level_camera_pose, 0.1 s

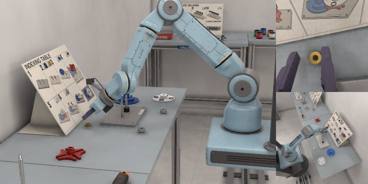R -202 540 1588, -73 66 16, 22 0 98, 37. Base. Camera 1387, -1 28 96, 100 2 0
R450635647427566516522500598037 B500500500

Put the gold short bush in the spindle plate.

R449636647427566516522500598037
